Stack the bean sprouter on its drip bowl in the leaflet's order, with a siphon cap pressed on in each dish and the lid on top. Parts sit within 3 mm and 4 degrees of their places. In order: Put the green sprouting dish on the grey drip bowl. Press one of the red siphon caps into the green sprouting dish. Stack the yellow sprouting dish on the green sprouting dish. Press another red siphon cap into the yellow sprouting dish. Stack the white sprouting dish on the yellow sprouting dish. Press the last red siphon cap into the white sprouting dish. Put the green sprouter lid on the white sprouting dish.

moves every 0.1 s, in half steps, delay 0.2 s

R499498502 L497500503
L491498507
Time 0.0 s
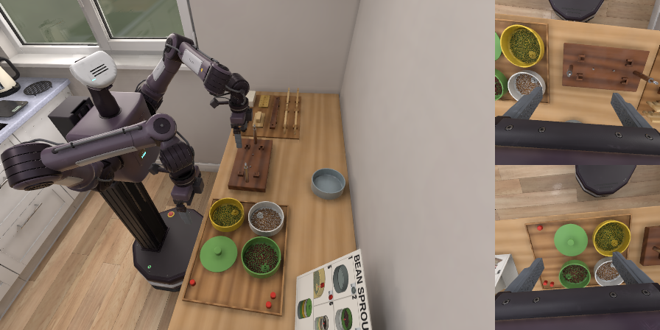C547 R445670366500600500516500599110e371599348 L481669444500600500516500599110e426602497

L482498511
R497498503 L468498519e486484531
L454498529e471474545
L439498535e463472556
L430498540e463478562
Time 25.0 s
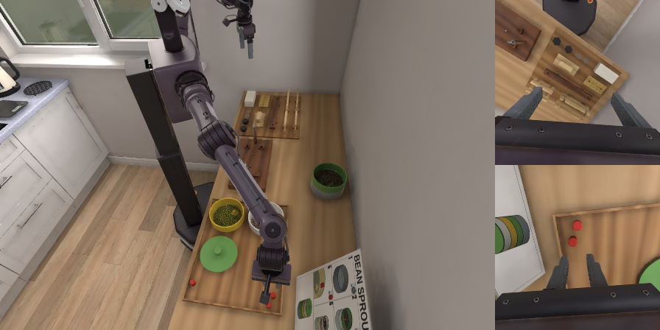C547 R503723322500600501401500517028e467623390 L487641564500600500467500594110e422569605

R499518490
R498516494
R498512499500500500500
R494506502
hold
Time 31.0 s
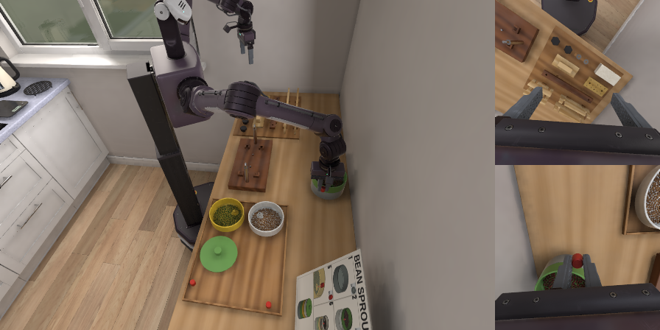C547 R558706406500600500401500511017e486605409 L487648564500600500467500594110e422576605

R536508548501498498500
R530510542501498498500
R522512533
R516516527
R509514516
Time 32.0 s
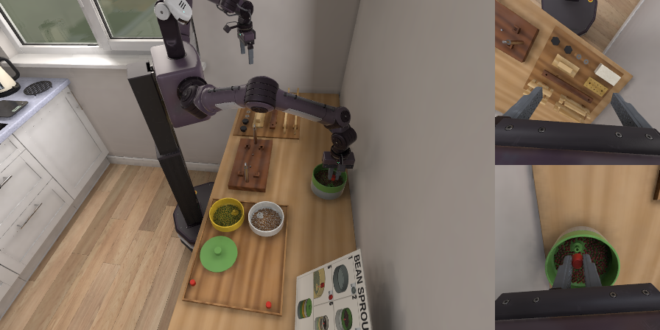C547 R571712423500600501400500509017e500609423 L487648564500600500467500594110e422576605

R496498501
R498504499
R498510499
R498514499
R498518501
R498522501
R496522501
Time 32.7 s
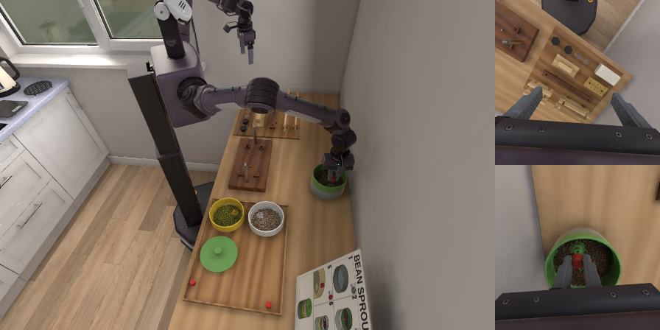C547 R571715422500600501400500509017e501611423 L487648564500600500467500594110e422576605

R494516502
R496510501
hold
hold
hold
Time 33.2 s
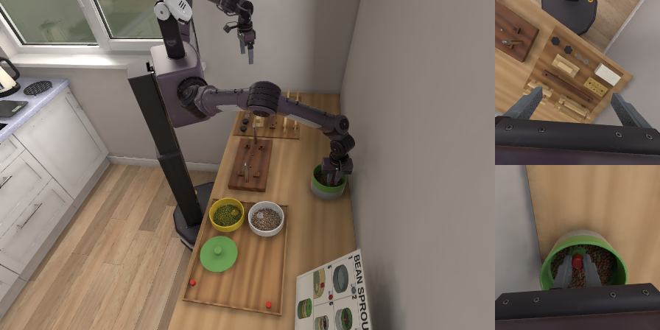C547 R571720422500600501400500509017e502614423 L487648564500600500467500594110e422576605

R497498503
R497500503
R497502503
R496502501
R498504501
R496506501
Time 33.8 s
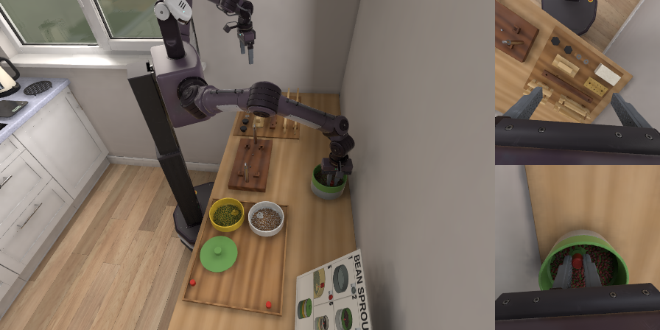C547 R571721423500600501400500509017e502614423 L487648564500600500467500594110e422576605

R496506501
R496506501
R496506501
R496504501
hold
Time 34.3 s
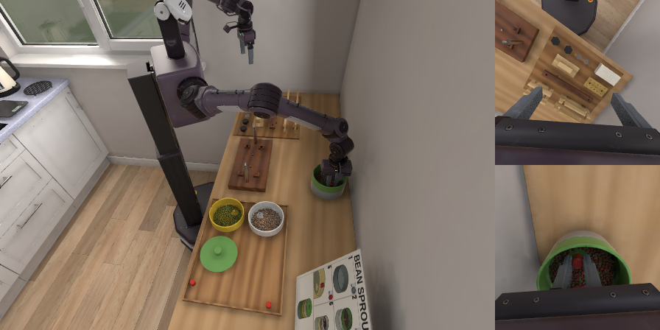C547 R571723423500600501400500509017e502615423 L487648564500600500467500594110e422576605

hold
hold
R498504501
R498506501
R498508501
R498510501 L498500501
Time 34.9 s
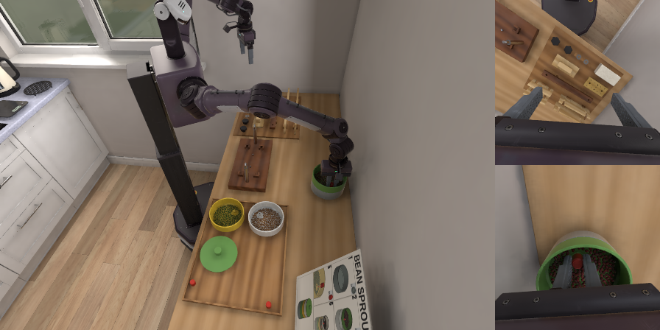C547 R571724423500600501400500509017e503616423 L487648564500600500467500594110e422576605

hold
hold
R498504501
R498500501
R496494501
R496492501
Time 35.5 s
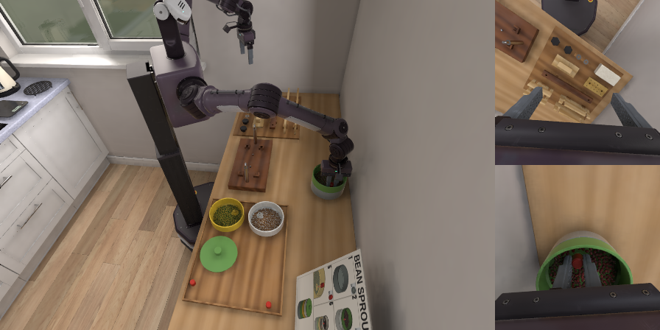C547 R571724422500600501400500509017e503616424 L487648564500600500467500594110e422576605

R497490503
hold
hold
hold
R498498501
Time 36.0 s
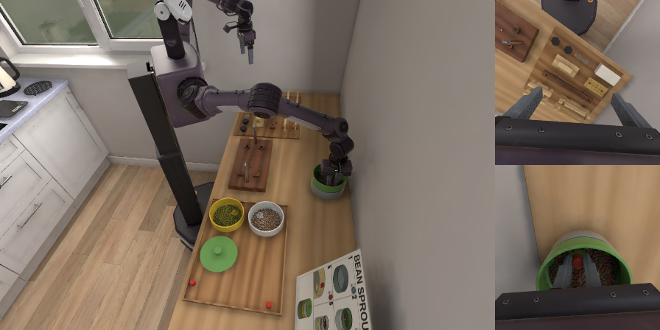C547 R571723423500600500400500509017e502615423 L487648564500600500467500594110e422576605

hold
R496500501
R496502501500500500514
R496500501500500500510
hold
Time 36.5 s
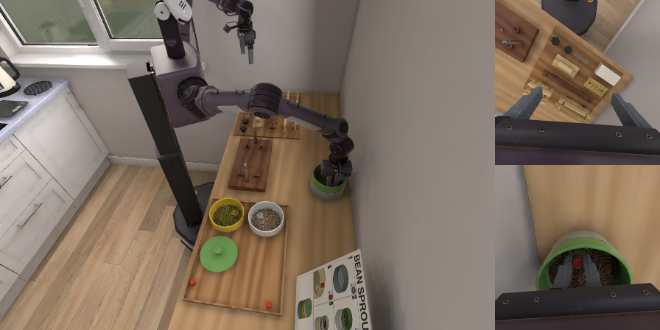C547 R571724423500600501400500509017e502615423 L487648564500600500467500594110e422576605

hold
hold
hold
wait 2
R498494501
R499488502
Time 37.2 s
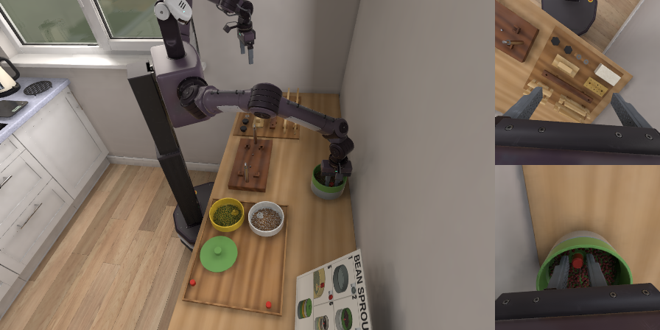C547 R571724423500600501400500509027e503615423 L487648564500600500467500594110e422576605

R497480503
R494472502
R496464499
R496456501
R490448501500502500500
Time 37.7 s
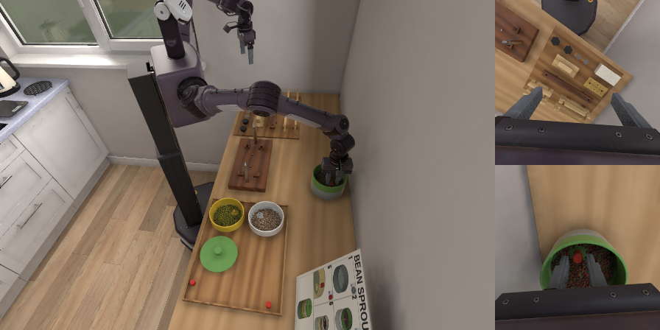C547 R571719423500600501400500509027e502613423 L487648564500600500467500594110e422576605

R482448497500506500500
R464464483500514500500
R447480473500522500497
R433490467500526500500
R428494466498526501500
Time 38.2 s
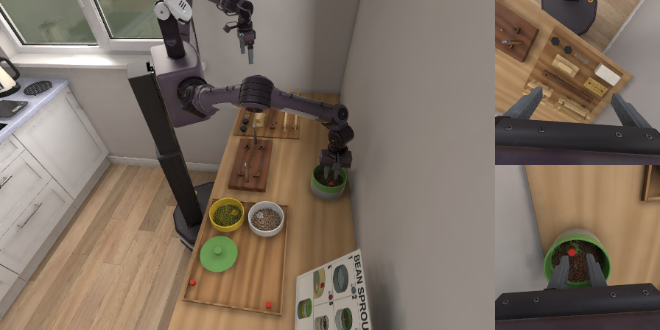C547 R566708420500600501401500517027e496607419 L487648564500600500467500594110e422576605

R423498461499528502500
R420500458501530502500
R418502458500530500500e434514448
R419504460500530500500e437494466
R419504460498532501500e439478482
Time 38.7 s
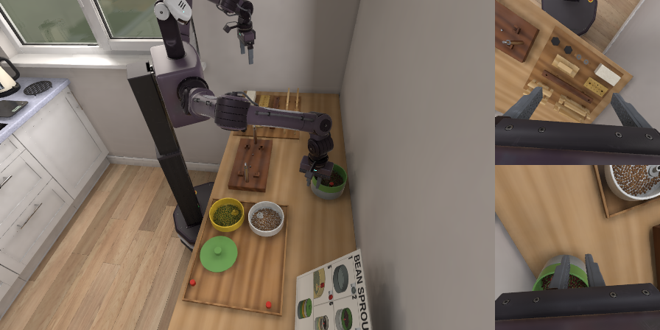C547 R546708409500600501410500543024e479609401 L487648564500600500467500594110e422576605

R414504457498532501500e437472488
R409504457501532502500
R409504455501534502500
R409504457500534500500
R409504457500534500500
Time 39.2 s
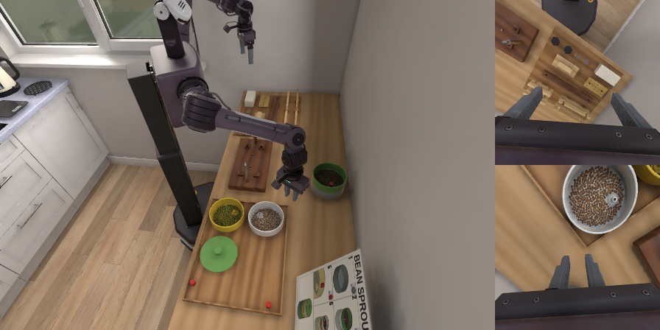C547 R523709398500600500427500568024e459603395 L487648564500600500467500594110e422576605

R410504458500532500500
R413504464500532500500
R414504468501532502500
R417506469501530502500
R422508472500528500500
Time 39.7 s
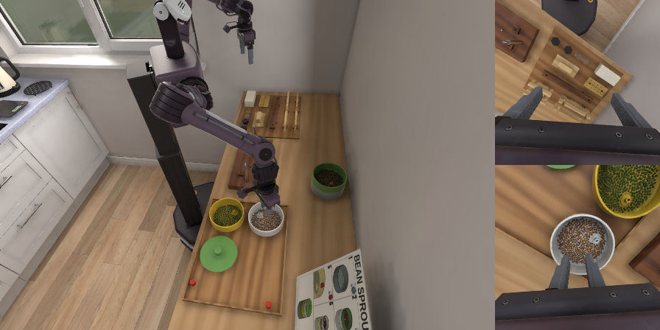C547 R499711386501600500452500588024e441596397 L487648564500600500467500594110e422576605

R425508475500528500500
R427508483500526500500
R429508491498524501500
R434510493498522501500
R441512496500520500500e483488515
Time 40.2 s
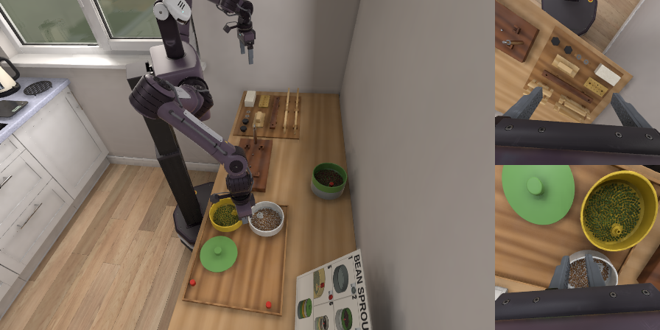C547 R478714379500600500478500597024e428592400 L487648564500600500467500594110e422576605

R448512500500518500500e493488512
R455514502500516500500
R465516501500514500500
R474516503500510500500
R483514505500506500500
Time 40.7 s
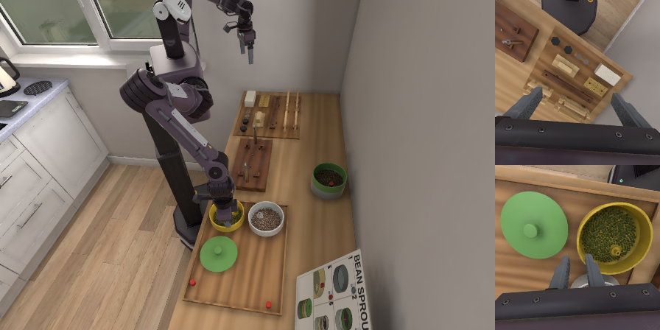C547 R464718379500600500495500600024e422590404 L487648564500600500467500594110e422576605

R488510503500504500500
hold
hold
hold
R498510501
R500522500
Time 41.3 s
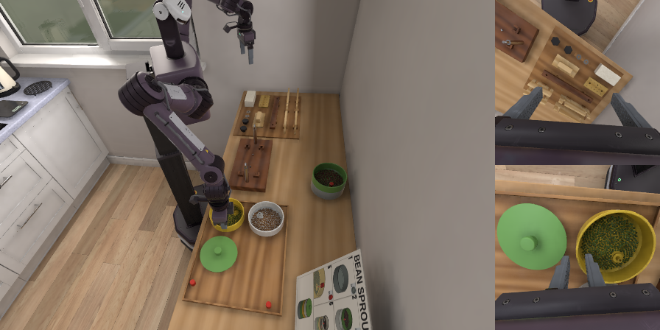C547 R461721379500600500500500600024e421592403 L487648564500600500467500594110e422576605

R500534500
R500542500
R499538502
R497528503
hold
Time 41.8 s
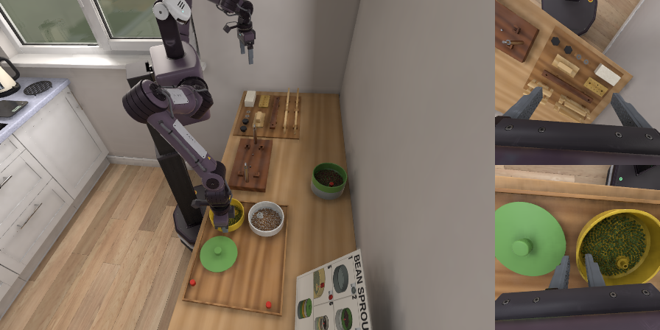C547 R462728379500600500500500600024e424596399 L487648564500600500467500594110e422576605

R498502501
R498498501
R498498501500500500476
hold
hold
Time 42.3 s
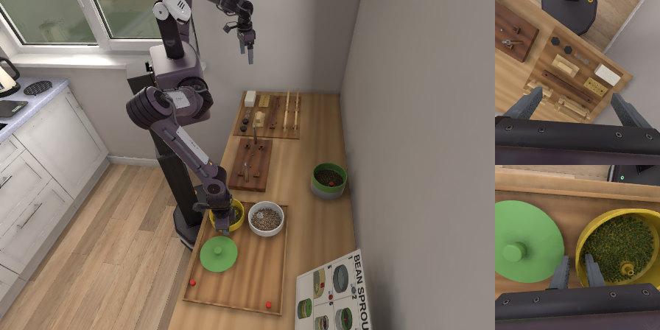C547 R462732379500600500500500600024e425599397 L487648564500600500467500594110e422576605

hold
hold
hold
hold
hold
hold
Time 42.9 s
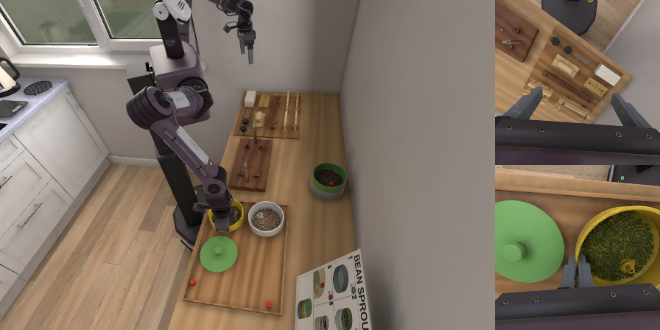C547 R462732379500600500500500600003e425599397 L487648564500600500467500594110e422576605

hold
R497494503
R497490503
R498482501
R498474501
R498466501
R498460501
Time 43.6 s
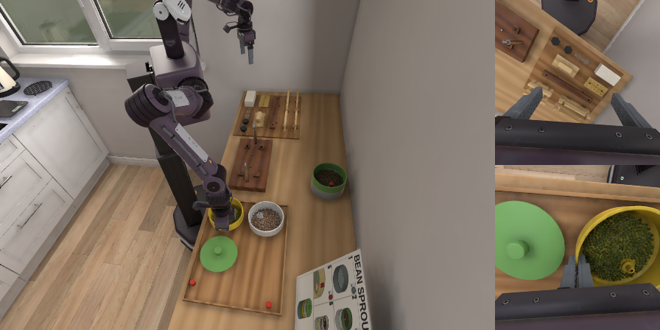C547 R462730379500600500500500600002e424597398 L487648564500600500467500594110e422576605

R502456501
R508452500
R527458501
R545470506
R557478511
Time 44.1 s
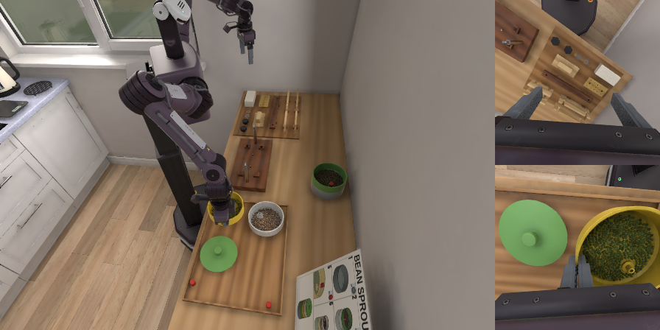C547 R464718379500600500500500600002e421591403 L487648564500600500467500594110e422576605

R564480514500498500500
R567482517
R570480520
R575480523
R579482522
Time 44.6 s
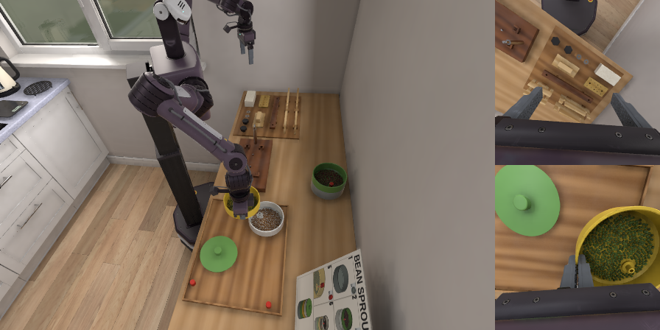C547 R481713382500600500499500600002e428591401 L487648564500600500467500594110e422576605

R581482523502498499500
R585480522
R584480520
R581484521
R580486526499498498500
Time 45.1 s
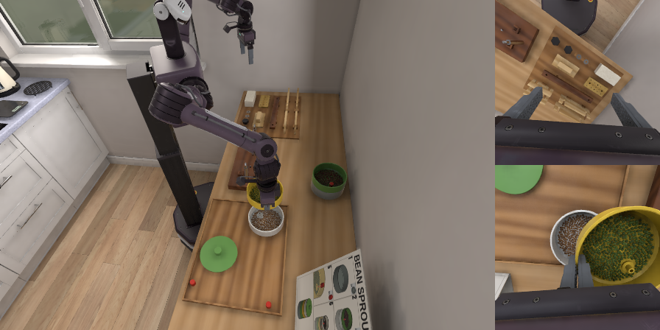C547 R505708388500600500498500600002e440596396 L487648564500600500467500594110e422576605

R576486529
R576486529
R576488529500498500500
R576488529
R574488527e570532512
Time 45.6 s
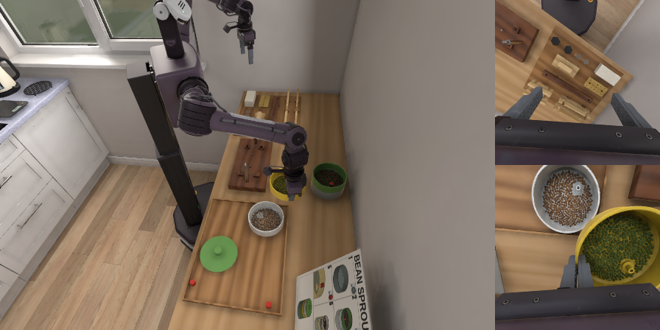C547 R527704395500600500497500600002e456605393 L487648564500600500467500594110e422576605

R570490528e568514523
R567492531
R565494532
R563498534
R560500535501498498500
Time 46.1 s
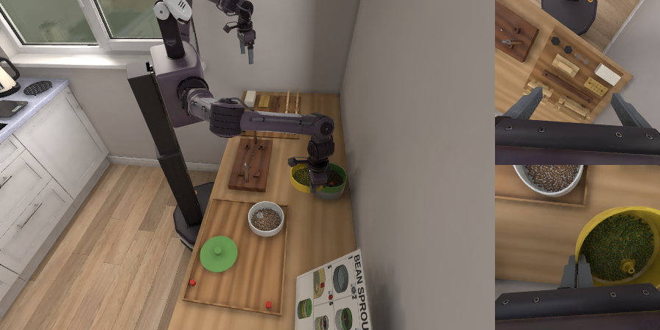C547 R548703402500600500497500600002e475611398 L487648564500600500467500594110e422576605

R555500533
R550502530
R545504527
R537508523500498500500
R532510518
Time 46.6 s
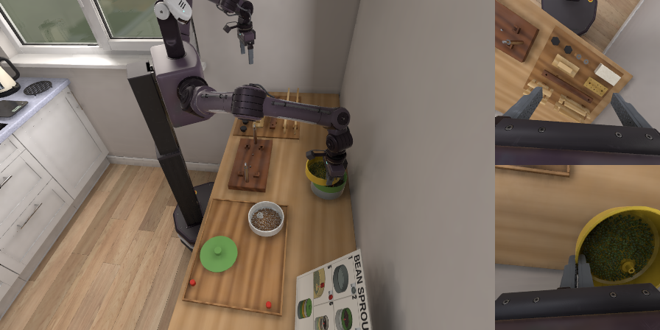C547 R564704411500600500496500600002e490609411 L487648564500600500467500594110e422576605

R523514515
R515514510
R508512506
R501506504
R496502501
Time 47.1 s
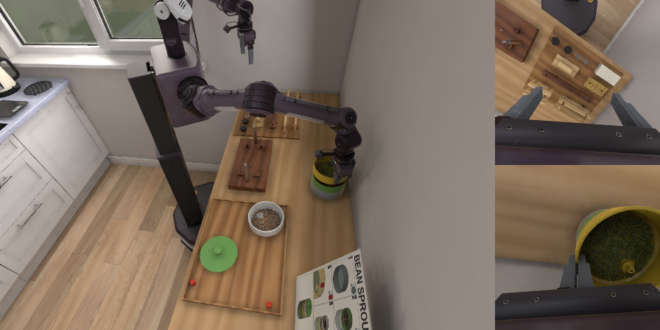C547 R572708415500600500495500600002e499612419 L487648564500600500467500594110e422576605

hold
hold
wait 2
R496498501
R496502501
R496506501
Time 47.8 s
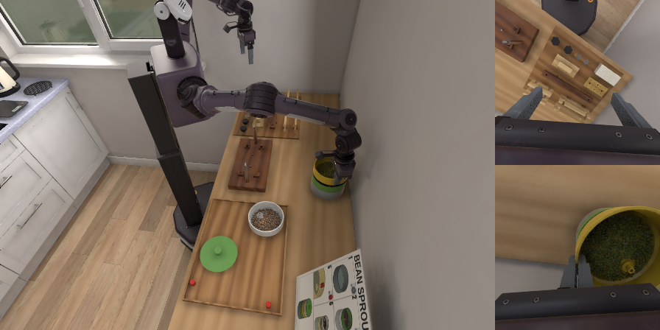C547 R572710415500600500495500600002e499612420 L487648564500600500467500594110e422576605

R496508501
R496508501
R494508502
R494506502
R496504501
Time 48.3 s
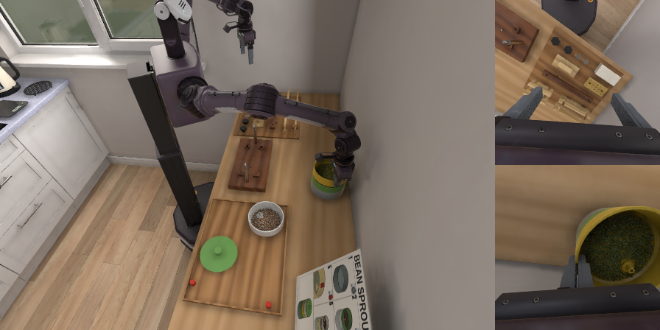C547 R572712415500600500495500600002e500614420 L487648564500600500467500594110e422576605

hold
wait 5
R495496504
hold
R496496501
hold
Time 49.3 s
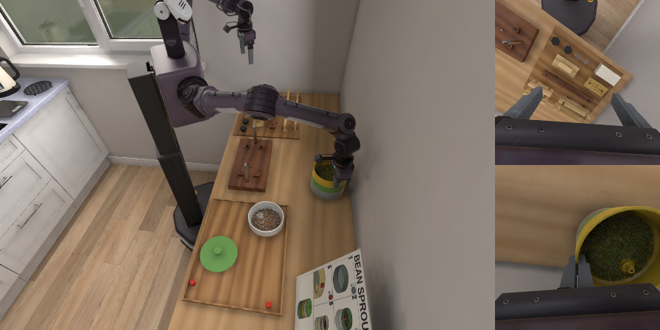C547 R572714415500600500495500600002e500614419 L487648564500600500467500594110e422576605

hold
R498496501
R500496500
hold
hold
hold
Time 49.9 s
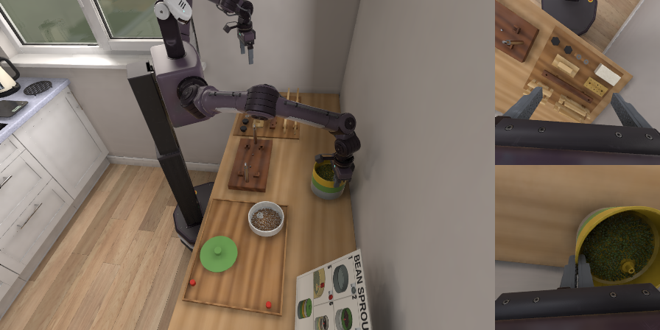C547 R572713415500600500495500600002e500614420 L487648564500600500467500594110e422576605

R496498501500500500525
hold
hold
hold
hold
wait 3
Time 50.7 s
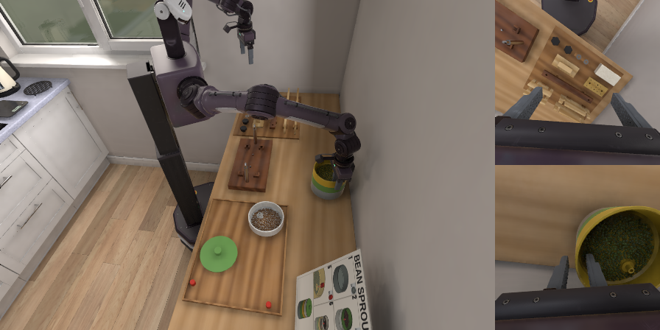C547 R572714415500600500495500600027e500615420 L487648564500600500467500594110e422576605

R498494501
R499488502
R496480501
R494472500
R491464498
R489458497
R476462488
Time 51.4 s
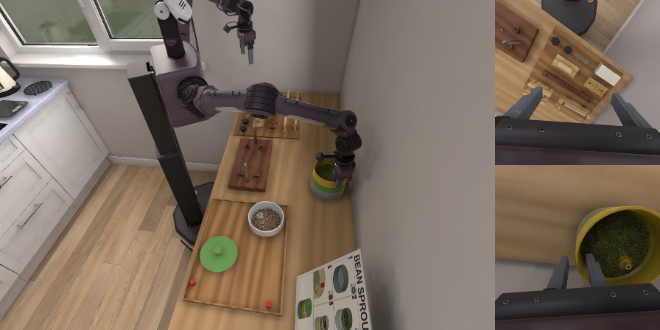C547 R572710414500600500495500600027e500613420 L487648564500600500467500594110e422576605

R461474480
R448486471
R440496463500502500500
R435500460
R431502461500502500500
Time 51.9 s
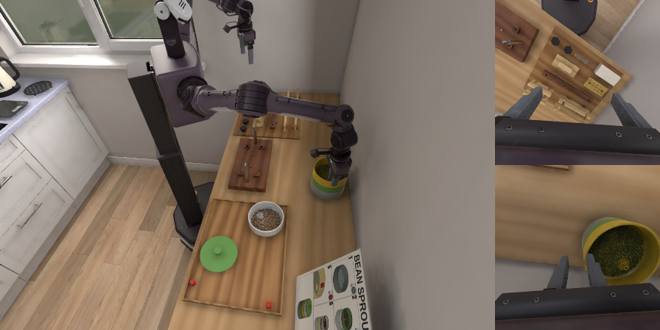C547 R565702410500600500495500600027e492608413 L487648564500600500467500594110e422576605

R427502460500504500500
R426502458e438514455
R424504459498502501500e443492472
R422506459498502501500e442468487
R417506454500504500500e439466490
